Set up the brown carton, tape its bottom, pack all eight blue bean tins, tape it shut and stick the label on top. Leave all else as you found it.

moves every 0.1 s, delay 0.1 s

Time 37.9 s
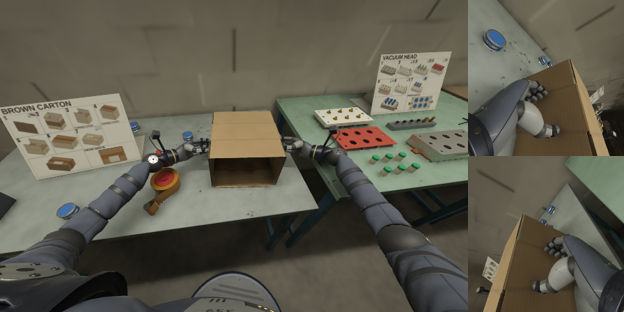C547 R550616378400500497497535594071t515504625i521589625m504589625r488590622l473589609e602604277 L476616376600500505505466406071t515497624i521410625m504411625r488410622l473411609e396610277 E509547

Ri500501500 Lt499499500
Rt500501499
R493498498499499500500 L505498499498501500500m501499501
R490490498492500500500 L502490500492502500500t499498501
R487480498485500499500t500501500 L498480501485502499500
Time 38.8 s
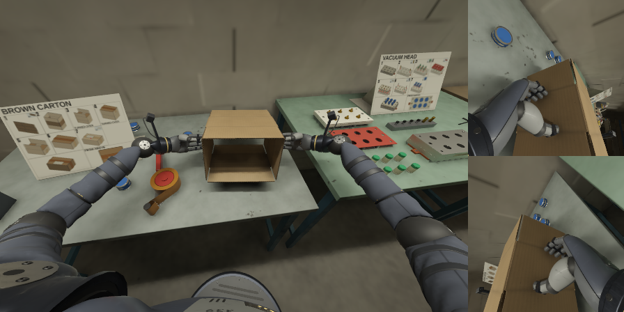C547 R546607378400500499500560580071t514504624i521590625m504590625r488590622l473589609e609596279 L472607377600500503502440420070t515495625i521410625m504410625r488410622l473410609e389598283 E509547

R485483497480500500500i500499500 L496484501480502500500
R484486497480500500500m500498501 L496486501481502499500
R484488498481500501500t501502500 L496489502481502499500
R484490498481500501500 L497491502481502500500
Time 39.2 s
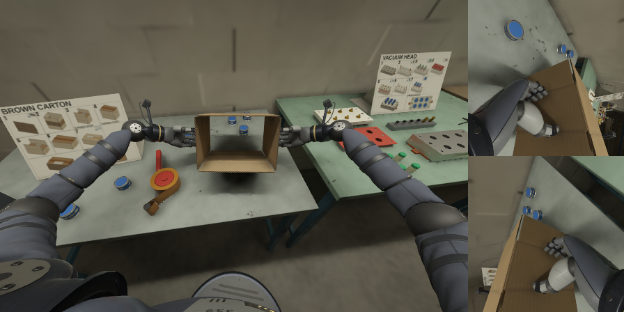C547 R542601378400501501501580560071t515504624i521589625m504590625r488590622l473589609e611587283 L468600378600500501501420440070t515495624i521410625m504410626r488410622l473410609e387590288 E509547

R485493497481500501500 L497494501481502500500m500501501
R485494497481500501500 L497495501481502499500t501500500
R485496497480500501500m499498501 L497497501480502499500m500501500
R484498497480500501500e489487514 L497499501480502500500t500501500
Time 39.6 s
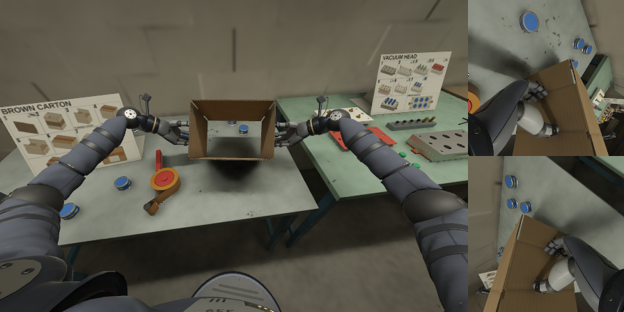C547 R538598377400501503502594535070t516504624i521589625m504590625r488590622l473589609e609582288 L464598379600501499500406465070t515495624i521410625m504410626r488410622l473410609e388586294 E509547

R484501496481500502500 L497502500481503500500m500501500
R485503496481500502500 L497504500481503500500
R485505496481501502500 L497506500481502500500
R485507496481501502500m500497500 L497508500481501500500
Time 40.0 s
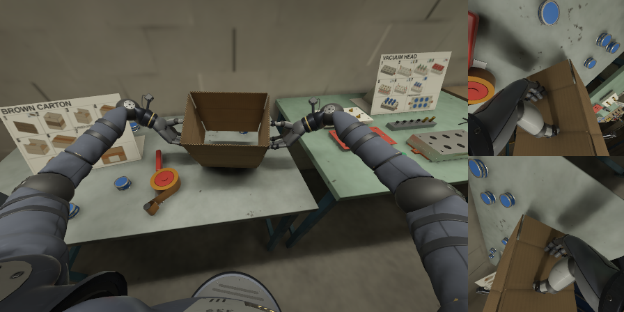C547 R535600376400501505501600507070t515505624i521589625m504590625r488590622l473589609e605578293 L461600379600501496501400493071t515496624i521410625m504411625r488410622l473410609e393583300 E509547

R485509496481501502500 L497510500481502500500m501501501
R485511496481500502500t500501500 L497512500481502500500t499499500
R485515496481500502500 L497516500481502500500
R486517496482501502500 L498518499482501501500m501500502
